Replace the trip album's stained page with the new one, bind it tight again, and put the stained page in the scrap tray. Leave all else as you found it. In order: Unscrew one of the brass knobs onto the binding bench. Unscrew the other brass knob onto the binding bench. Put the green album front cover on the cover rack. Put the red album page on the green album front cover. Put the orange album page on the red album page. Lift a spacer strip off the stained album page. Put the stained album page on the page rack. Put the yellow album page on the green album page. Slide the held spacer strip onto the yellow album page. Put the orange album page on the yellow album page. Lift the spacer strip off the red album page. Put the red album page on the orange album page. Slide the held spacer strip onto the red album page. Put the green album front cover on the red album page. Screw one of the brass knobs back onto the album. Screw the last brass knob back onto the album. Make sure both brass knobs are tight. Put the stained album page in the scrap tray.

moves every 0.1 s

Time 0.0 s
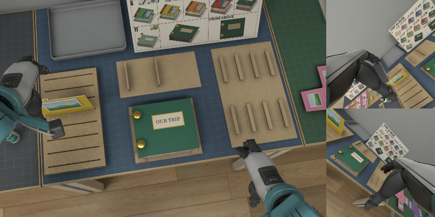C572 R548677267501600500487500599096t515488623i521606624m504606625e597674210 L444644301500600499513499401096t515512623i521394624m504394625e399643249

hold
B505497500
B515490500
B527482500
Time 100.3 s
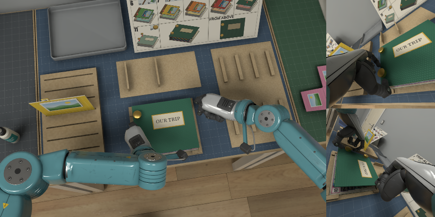C572 R530724317467594510421467552000t521544580i518546624m506543574e600671242 L485732295500600499551499414028t517484608i520425608m506457569e426680268

Lm500500504
Lm500499503
L500500500500505500500i499500500
L500500500500513500500m500500501
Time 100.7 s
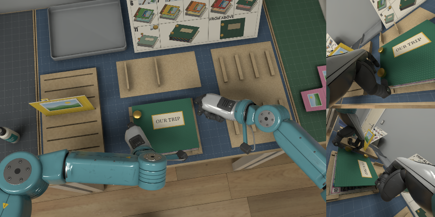C572 R530724317467594510421467552000t521544580i518546624m506543574e600671242 L485732295500600499549499413027t516483607i517425608m506456573e425680268

L500500501500525500500
L500500501500536500500e467499503
L499500501500542500500
L500500500500544499500
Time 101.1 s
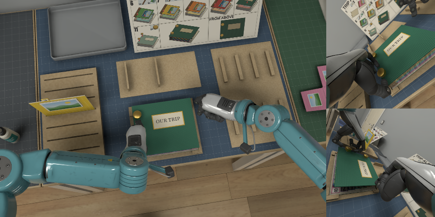C572 R529724317467594510421467552000t521544580i518546624m506543574e600671242 L485732296499600499504499400027t516483607i516424608m506457574e413679270

L500500500500545499500
L500501500500545500500
L500501501500545500500
L501500501499545500500e477492497
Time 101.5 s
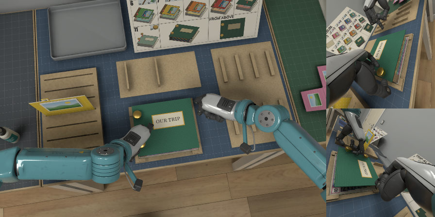C572 R529724317467594510421467552000t521544580i518546624m506543574e600671242 L485733296499600500441499419027t516483607i516424608m506457574e398678269

L500500501499544499500
L501500502499542499500
L501499502500540499500
L501499501500540499500
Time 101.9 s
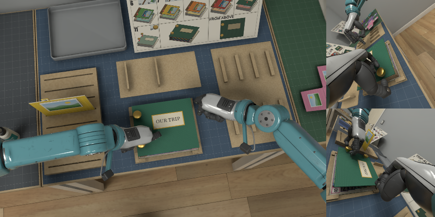C572 R529724317467594510421467552000t521544580i518546624m506543574e600671242 L486733296499600500405499468027t516483607i516424608m506457574e394676268

L501501500500541500500
L501501500500543500500
L501501499500545500500
L501501499500545500500e542504503
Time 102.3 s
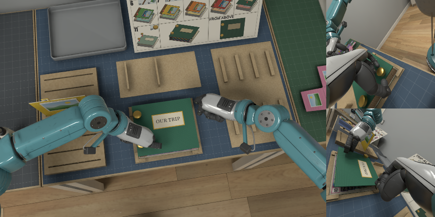C572 R529724317467594510421467552000t521544580i518546624m506543574e600671242 L486733296499600500404499530027t516483607i516424608m506457574e404682269

L501500500500543500500
L501499500500535500500
L501500499500525500500e532494500
L500501499501513501500
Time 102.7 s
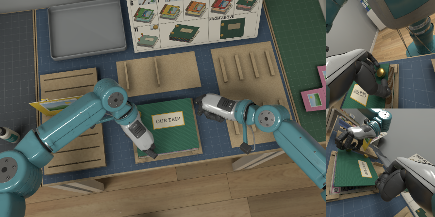C572 R530724317467594510421467552000t521544580i518546624m506543574e600671242 L487733296501600500431501573027t516483607i516424608m506457574e421681269

hold
hold
L500500500500500500500
hold
Lt500499500i500501500
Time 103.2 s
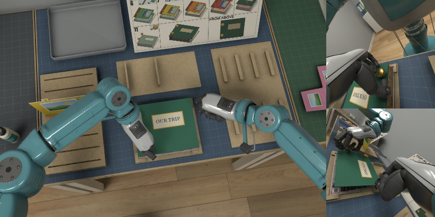C572 R530724317467594510421467552000t521544580i518546624m506543574e600671242 L487733296500600500434500575027t516483607i516424608m506457574e422680269

Lt501494500i501505500
hold
Li500505500
Li500505500
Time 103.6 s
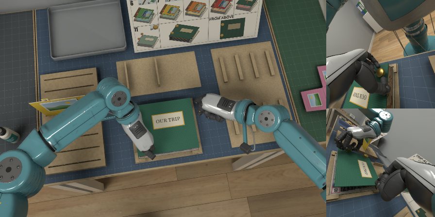C572 R530724317467594510421467552000t521544580i518546624m506543574e600671242 L487733296500600500434500575018t517477607i517430608m506457574e422680269

Li500505500
Lt500499500i501505500
Lt500497500i500505500
Lt500496500i500505500
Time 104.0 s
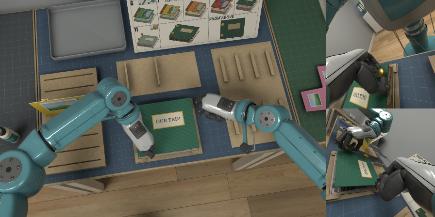C572 R530724317467594510421467552000t521544580i518546624m506543574e600671242 L487733296500600500434500575013t517475607i517436608m506457574e422680269

Lt501496500i500501500
Lt501496500i500499500
Lt500498498i501504498
Lt500493496i502510495m500500498
L500500500t501489495i503515493m500500497
Lt501488495m500500497
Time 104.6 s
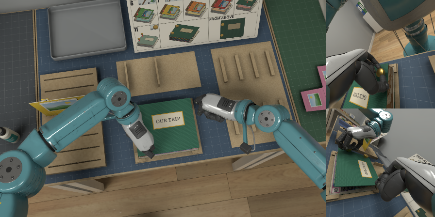C572 R530724317467594510421467552000t521544580i518546624m506543574e600671242 L487733296500600500434500575009t517471606i518437608m506457572e422681269

Lt501491497i502511495m500500497
Lt500495498i500507497m500500497
Lm500500497
Lm500500497
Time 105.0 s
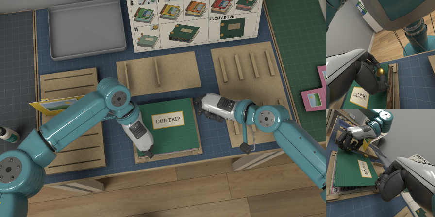C572 R529724317467594510421467552000t521544580i518546624m506543574e600671242 L486733296500600500434500575009t517471606i518437608m506457568e422680269

Lt501496498i501508496m500500497
L500500500500498500500
L500500501500490500500m500500497
L500500501500480500500
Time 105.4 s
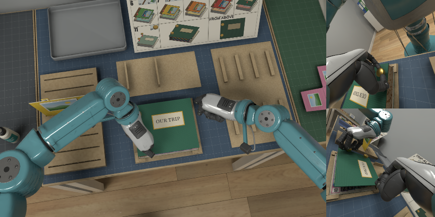C572 R530724317467594510421467552000t521544580i518546624m506543574e600671242 L487733296500600501430499571009t518471607i518437608m506457565e420681269

L500500501500468500500
L499499501500460500500t500494497i502510496m500499499e455497499
L499499501500456500500t499493496i502511495
L498499501500455499500t499491496i502512494m500498499
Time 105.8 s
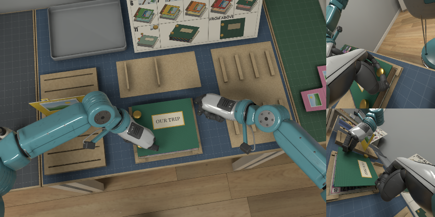C572 R530724317467594510421466552000t521544580i518546624m506543574e600671242 L486733296498600501403498525009t518471607i518437608m506456563e403680269

L498499501500457499500t500490495i502513493
L498499501500460499500t500488494i503515492e481484497
L499499500500461499500e488500497
L499499500500460500500e495517497
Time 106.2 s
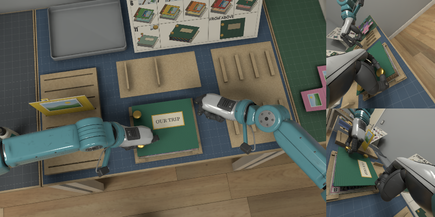C572 R530724317467594510421466552000t521544580i518546624m506543574e600671242 L486733296499600500406499466009t518470606i518438608m506455562e394676268

L499499500500457500500
L499498500500455500500
L499498500501455500500
L499498500501455500500
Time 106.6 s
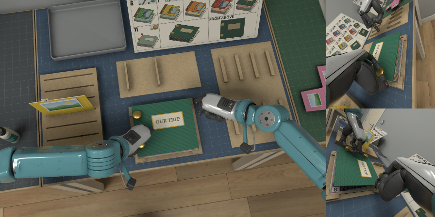C572 R530724317467594510421467552000t521544580i518546624m506543574e600671242 L485733296500600499444499417009t517470606i518438608m506454562e398681268

L499498500501455500500
L499498500500455500500
L500498499500455500500e541500502
L500498499500455501500
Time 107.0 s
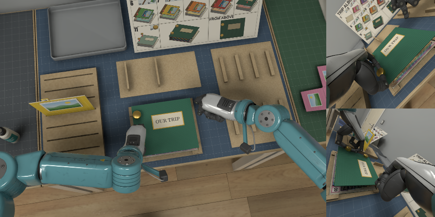C572 R530724317467594510421467552000t521544580i518546624m506543574e600671242 L485733296501600499507499400009t517470607i518438608m506454562e413684269

L500498500500461501500e537500497
L500499499500470500500e528495497
L500499499501481500500
Le507494500
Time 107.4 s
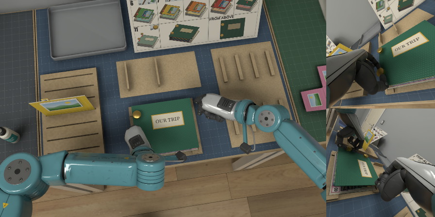C572 R530724317467594510421467552000t521544580i518546624m506543574e600671242 L485732295501600500550499414008t517470606i518438608m506454562e425683268

Lt501491495i502513493
Lt501492496i502511494
Lt501491495i502513493
Lt500493497i501510496
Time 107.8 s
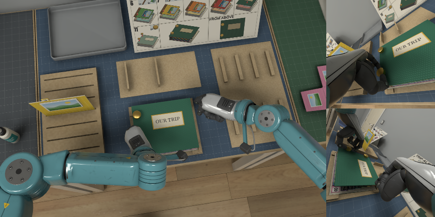C572 R529724317467594510421467552000t521544580i518546624m506543574e600671242 L485732295501600500551499414009t518470606i518438608m506454562e426682268

Lt500498499i500503499
Lt500501500i501500500
Li500499499
Lt499502499i500499499
Lt499503500i500498499
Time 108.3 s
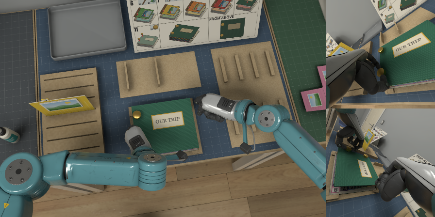C572 R530724317467594510421467552000t521544580i518546624m506543574e600671242 L485732295501600500551500414012t518472607i518435608m506454562e426682268

Lt499507500i500493499m500501502
Lt499511500i499488499m500501506
Lt499508500i498491500
L500500500t499504499m500500506
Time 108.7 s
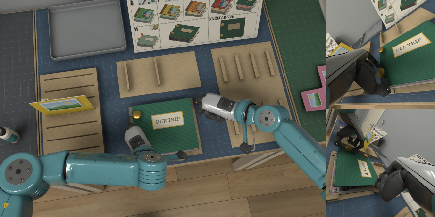C572 R530724317467594510421467552000t521544580i518546624m506543574e600671242 L485732295501600500551499414026t516482607i517425607m506456567e425682268

L500500500500502500500m500500506
L500500500500510500500m500501505
L500500500500520500500
L500500501500531500500
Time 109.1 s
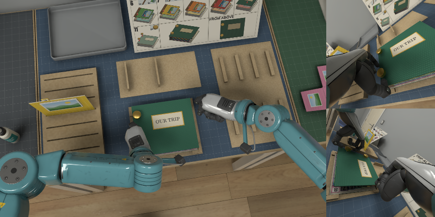C572 R530724317467594510421467552000t521544580i518546624m506543574e600671242 L485732295500600500538500408027t516482606i516424608m506456573e422681269

L500500501500540500500m500500501
L499500501500544500500e460490502
L499501501500545500500
L500500501499545500500
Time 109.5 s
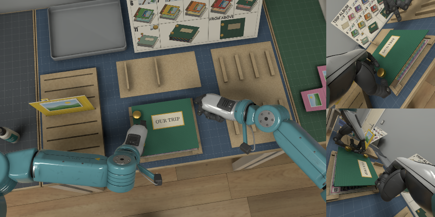C572 R529724317467594510421467552000t521544580i518546624m506543574e600671242 L485732296499600500477500403027t516482606i516424608m506457574e406678270

L500500501499545500500e467494496
L501500501500545499500
L501501500499544499500
L500500501499542499500
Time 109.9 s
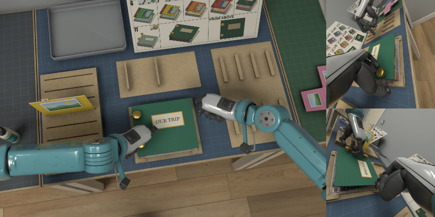C572 R529724317467594510421467552000t521544580i518546624m506543574e600671242 L485733296499600500422499437027t516482606i516424608m506456574e395676268

L501499502500540499500
L501499501500539499500
L501500500500539500500
L501501500500540500500
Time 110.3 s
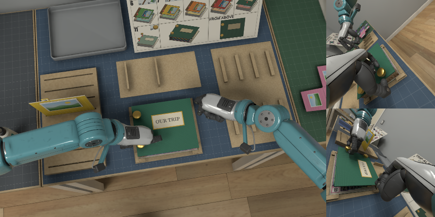C572 R529724317467594510421467552000t521544580i518546624m506543574e600671242 L486732296499600500401499489027t516482606i516424608m506456574e396678268

L502501500500543500500
L502501500500545500500
L501500499500545500500
L500500499500540500500
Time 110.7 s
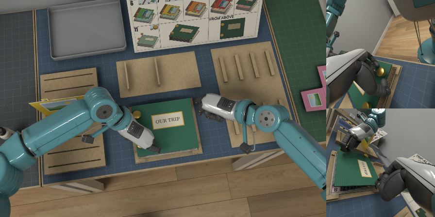C572 R530724317467594510421467552000t521544580i518546624m506543574e600671242 L486733296500600500414500551027t516482606i516424608m506456574e411683269

L500501499500531500500
L501501500501520501500
L500500500501509501500
hold
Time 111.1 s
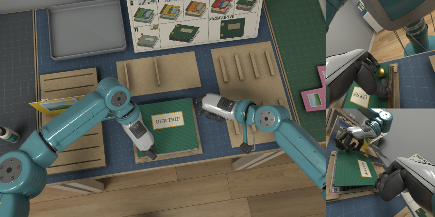C572 R530724317467594510421467552000t521544580i518546624m506543574e600671242 L487733296500600500434500575027t516482606i516424608m506456574e422682269

hold
hold
Lt500498500i500503500
Lt501496500i501505500
Lt501496500i501505500
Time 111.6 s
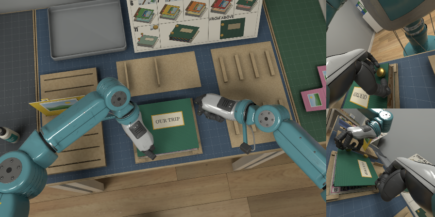C572 R529724317467594510421467552000t521544580i518546624m506543574e600671242 L486733296500600501434499575024t516481606i516427608m506456574e422682269

Lt501496500i501505500
Li500505500
Li500505500
Lt500497500i500505500
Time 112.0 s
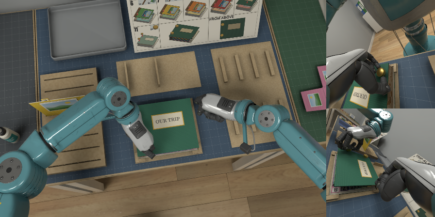C572 R529724317467594510421467552000t521544580i518546624m506543574e600671242 L486733296500600501434499575017t517477606i517433608m506457574e422682269

Lt500497500i500505500
Lt500496500i500501500
Lt501496500
L500500501t501496500
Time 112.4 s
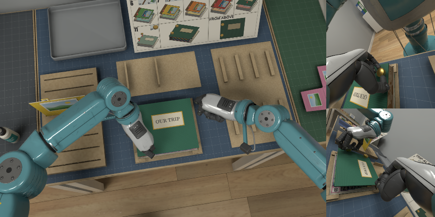C572 R530724317467594510421467552000t521544580i518546624m506543574e600671242 L487733296500600501434499575012t517473606i517435608m506457574e422682269

Lt500499499i500504498
Lt500495497i502509496m500500497
Lt501490495i503514493
Lt501488495i503514493m500500497
Lt501487495i502514493m500500497
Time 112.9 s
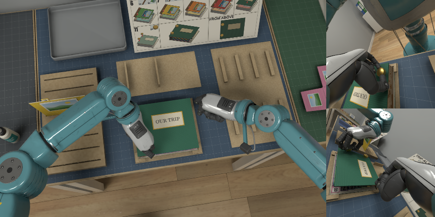C572 R530724317467594510421467552000t521544580i518546624m506543574e600671242 L487733296500600501434499575009t517471606i519437608m506456571e422682269

Lt501487495i502515493m500500497
Lm500500497
Lm500500497
hold
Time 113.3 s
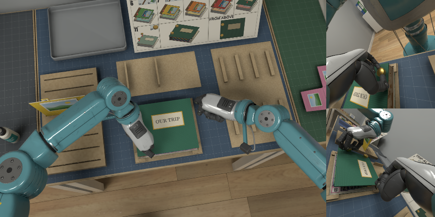C572 R530724317467594510421467552000t521544580i518546624m506543574e600671242 L487733296500600501434499575009t518471606i518437608m506456568e422682269

L500500500500495500500t501487494m500500497e493497501
L500500500500487500500
L499500500500475500500m500500497
L499500501500464499500
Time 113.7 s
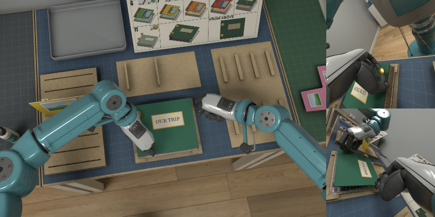C572 R530724317467594510421467552000t521544580i518546624m506543574e600671242 L486733296499600501421498561009t518471606i518437608m506456564e415682269

L499500501500458499500e454498499
L499500500499456499500m500499499
L499500500499456499500
L499499500500459499500
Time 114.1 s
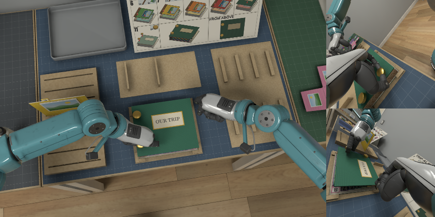C572 R529724317467594510421467552000t521544580i518546624m506543574e600671242 L486733296499600500400499503009t518470606i518437608m506456563e398679269

L499499500500461499500
L499500500499461500500e493487499
L499500500499460500500
L500500500500458500500
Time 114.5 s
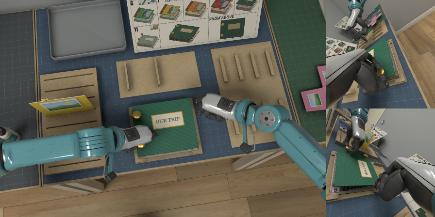C572 R530724317467594510421467552000t521544580i518546624m506543574e600671242 L485733296499600499415499448008t518470606i518437608m506455563e395673268

L500499500500456499500
L500499500500455499500
L500499500500455500500
L501499500500454501500e536504504
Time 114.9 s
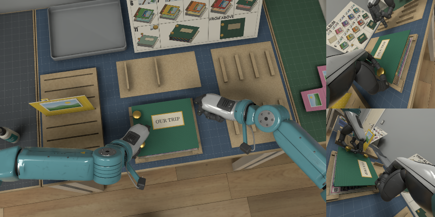C572 R529724317467594510421467552000t521544580i518546624m506543574e600671242 L485732296500600499463499407008t518470607i518438608m506455563e402676269

L501499500500454501500
L500499500500455501500
L500500499500456501500e541507498
L500500499500463501500
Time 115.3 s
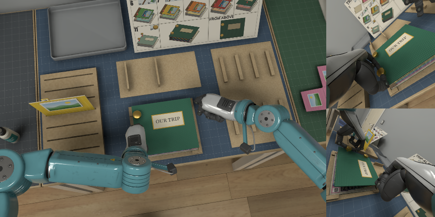C572 R529724317467594510421467552000t521544580i518546624m506543574e600671242 L485732296501600499527499404008t518470607i518438608m506455563e419679270

L500500499500472501500
L500500499500484501500
L500500499
hold
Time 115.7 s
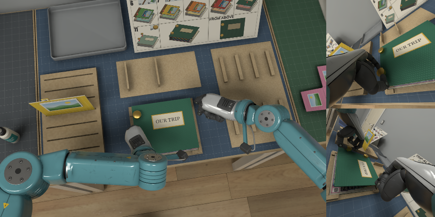C572 R530724317467594510421467552000t521544580i518546624m506543574e600671242 L485732295500600500552500414008t518470607i518438608m506455563e426680268

hold
L500497500
L500494500
L500491500
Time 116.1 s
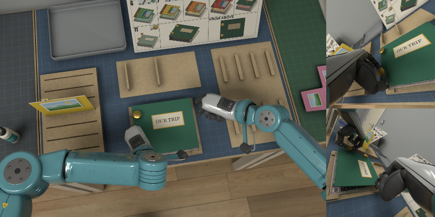C572 R530724317467594510421467552000t521544580i518546624m506543574e600671242 L485730295500600500551500414008t518470607i518438608m506455563e426680268

L499489500500502500500
L493491500500506500500
L485495499499510500500t499487493
L481498498499512500500
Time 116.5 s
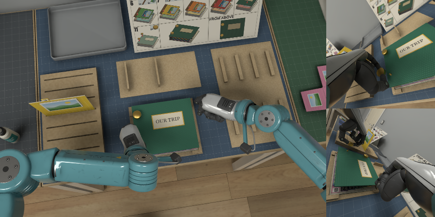C572 R529724317467594510421467552000t521544580i518546624m506543574e600671242 L481727295500600499542499409008t518470607i518438608m506455563e421678269

L480499497500511500500e470494502
L481502497500510500500
L482505497499509500500
L483510497499508500500
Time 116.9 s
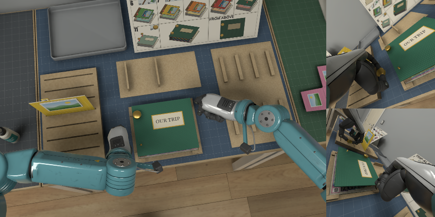C572 R529724317467594510421467552000t521544580i518546624m506543574e600671242 L473729294500600499528499404008t517470607i518438608m506455563e409677270

L485513498500507500500
L490516499500507500500
L495518499500506500500
L498520500
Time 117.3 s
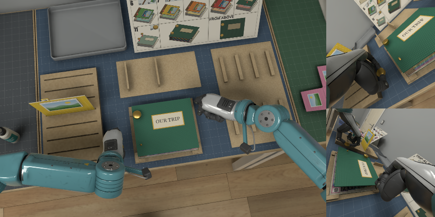C572 R529724317467594510421467552000t521544580i518546624m506543574e600671242 L469736293500600499519499402008t517470607i518438608m506455563e402680269

L499519501500501500500
L500517501
L499514500500501500500e500504499
L500510500
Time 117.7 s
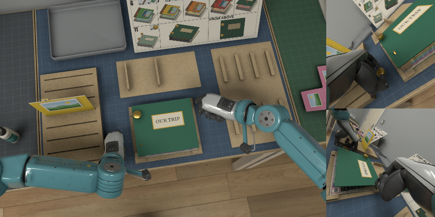C572 R530724317467594510421467552000t521544580i518546624m506543574e600671242 L469743293500600499518499402008t517470607i518438608m506455563e401683268

L500507500
L500504499
hold
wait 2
L500501500
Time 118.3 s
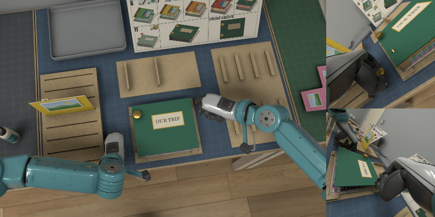C572 R530724317467594510421467552000t521544580i518546624m506543574e600671242 L469744293500600499518499402008t517470607i518438608m506455563e401684268

hold
L500502500
hold
L500501500
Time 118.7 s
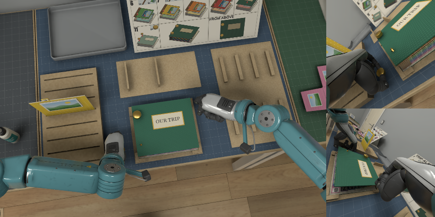C572 R529724317467594510421467552000t521544580i518546624m506543574e600671242 L469745293500600499518499402008t517470607i518438608m506455563e401685268

hold
hold
Lt500493496i501507497
Lt500501500i500501500
